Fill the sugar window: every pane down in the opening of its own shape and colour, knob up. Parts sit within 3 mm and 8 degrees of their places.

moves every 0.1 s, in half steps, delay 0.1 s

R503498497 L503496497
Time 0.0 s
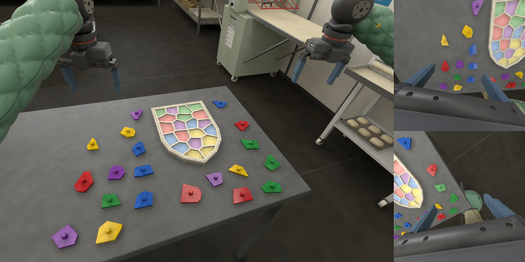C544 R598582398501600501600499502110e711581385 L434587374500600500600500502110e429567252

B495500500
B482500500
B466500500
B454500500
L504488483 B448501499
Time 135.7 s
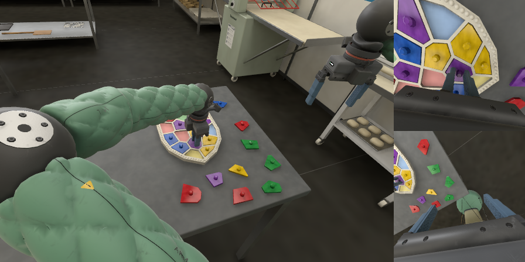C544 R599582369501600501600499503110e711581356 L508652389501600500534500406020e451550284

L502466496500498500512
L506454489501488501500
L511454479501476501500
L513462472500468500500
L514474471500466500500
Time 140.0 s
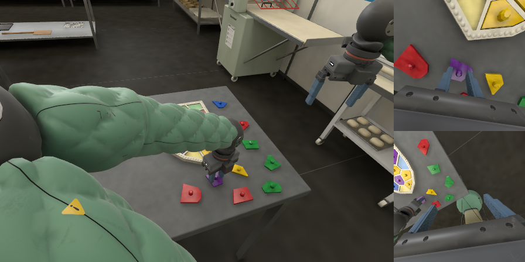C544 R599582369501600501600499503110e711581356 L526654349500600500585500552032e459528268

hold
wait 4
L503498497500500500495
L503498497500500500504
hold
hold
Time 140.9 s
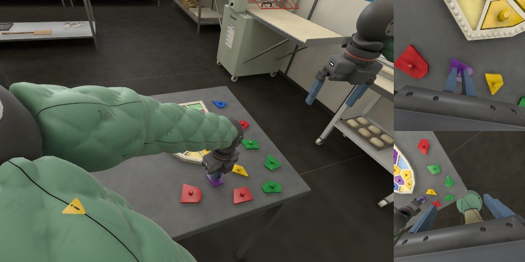C544 R599582369501600501600499503110e711581356 L526653349500600500585500552013e459528268

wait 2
L502494496
L502490496
L501482499
L501476501
L495470512500510500500
L489466523500522500500
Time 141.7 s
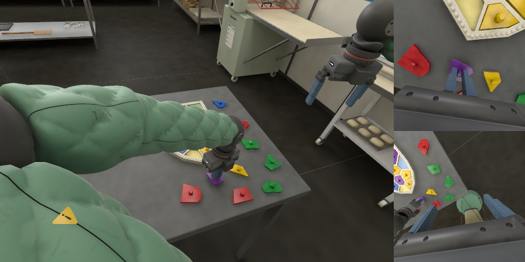C544 R599582369501600501600499503110e711581356 L526649350500600500586500550013e458528266

L481470536500530500500
L479476543501534501500
L478482547501538501500
L478484547500538500500
L478486547500538500500
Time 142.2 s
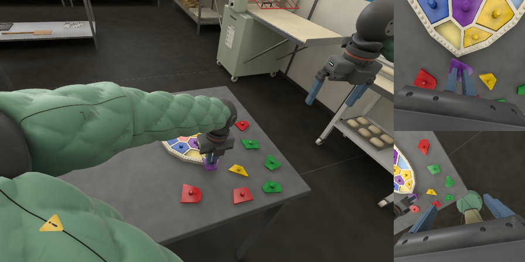C544 R599582369501600501600499503110e711581356 L520644362500600500598500521013e454534268

L478486547501538501500
L478486547501538501500
L476486548500538500500
L475488547500536500500
L475490547501536501500
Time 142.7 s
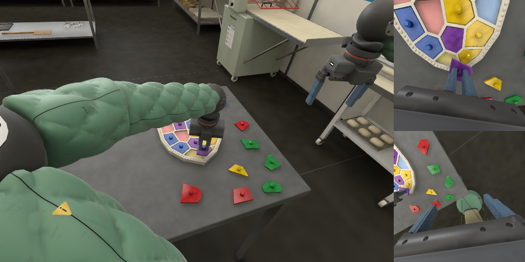C544 R599582369501600501600499503110e711581356 L513642375500600500599500487013e453539273

L475490550501538501500
L474488552500538500500
L474488555501538499500
L473490557503538500500
L471494555501538501500
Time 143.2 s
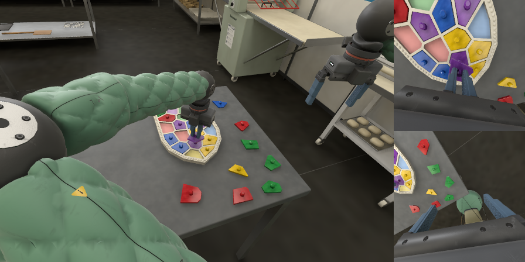C544 R599582369501600501600499503110e711581356 L506640389501600500589499454013e453544280

L471494558501538501500
L471492561500538500500
L471492561500536500500
L471492564501536501500
L468494566501536501500
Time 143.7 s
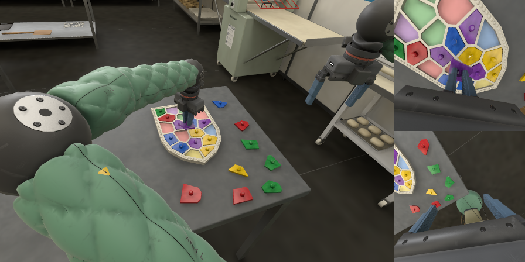C544 R599582369501600501600499503110e711581356 L498639406500600499568499427013e456549290

L466496570501536501500
L463500576501536499500
L460500581503534500500
L456502585501532501500
L462506580501526501500
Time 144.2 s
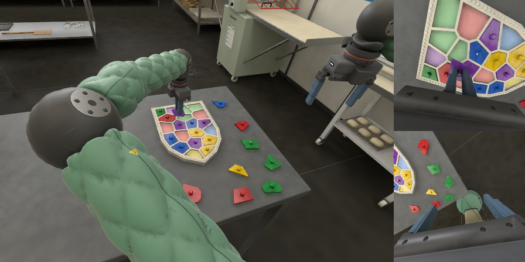C544 R599582369501600501600499503110e711581356 L487640427501600499542499409013e463555304

L469514571501520501500
L476522551501512501500
L487524530
L495524510503502500500
L500520500
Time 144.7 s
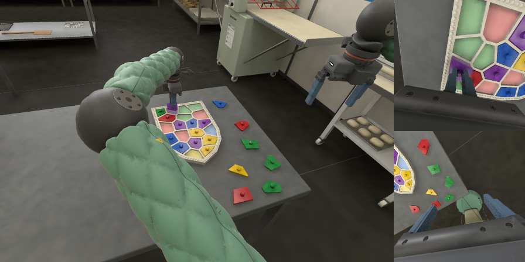C544 R599582369501600501600499503110e711580356 L482646439500600500533500406013e468562314

L502510496
hold
hold
hold
L500496497
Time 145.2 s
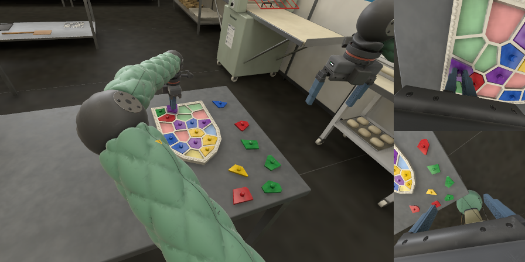C544 R599582369501600501600499503110e711581356 L482648439500600500533500405013e468563314

L500498497
L499502496
L502502496
L502502496
L503502497
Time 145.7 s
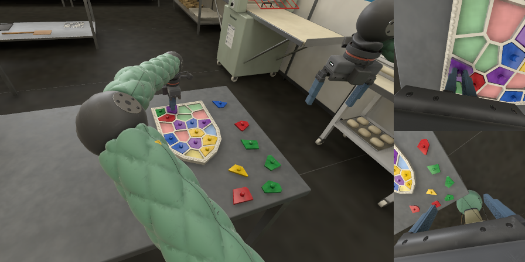C544 R599582369501600501600499503110e711581356 L481649439500600500533500405013e467563314

L503502497
L503502500
L501502499
L501502499
L503502497
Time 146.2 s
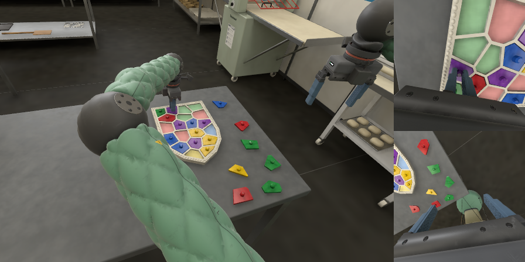C544 R599582369501600501600499503110e711581356 L482651439500600500533500406013e467564315

L503500497
L503496497
hold
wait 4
L500496497500500500514
L500496497500500500507
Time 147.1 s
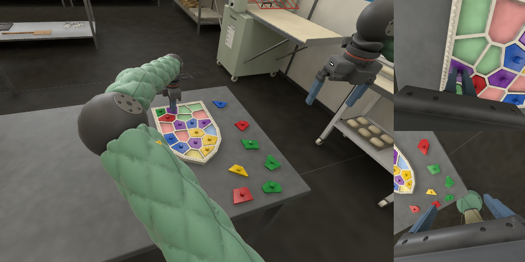C544 R599582369501600501600499503110e711581356 L482651439500600500533500405013e467564315

hold
hold
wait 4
L502494496
hold
hold
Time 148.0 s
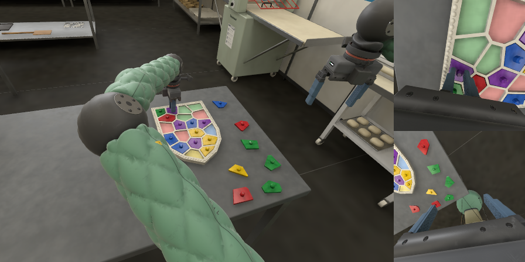C544 R599582369501600501600499503110e711581356 L482651439501600500533500405020e467564315

hold
L503480497
L502464493500498500512
L507454475500488500500
L513456451500476500500
L516462434500466500500
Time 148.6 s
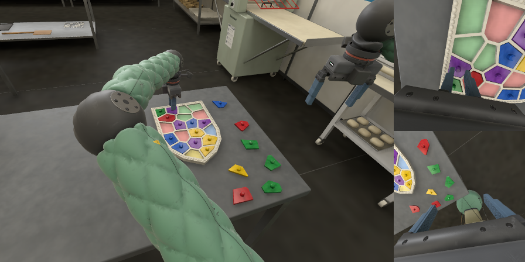C544 R599582369501600501600499503110e711580356 L482645436501600500538500408032e465560310

L515472427500462500500
L514482426499462501500
L517486429499462501500
L517490429499462499500
L515492427499462499500
